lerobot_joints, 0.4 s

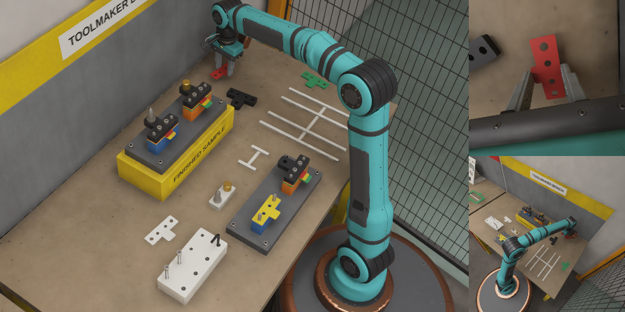R joints 26 13 92 0 75 80, 707 -320 37, 1 0 -100, 96 -28 1, 41. Camera 147 1043 1292, 22 -62 -76, -91 -41 7
{"j1.pos": 26.4, "j2.pos": 12.6, "j3.pos": 92.1, "j4.pos": 0.2, "j5.pos": 74.7, "j6.pos": 79.8, "grip.pos": 37}

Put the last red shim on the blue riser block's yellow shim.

{"j1.pos": 26.8, "j2.pos": 6.8, "j3.pos": 99.3, "j4.pos": -0.1, "j5.pos": 73.2, "j6.pos": 76.0, "grip.pos": 29}
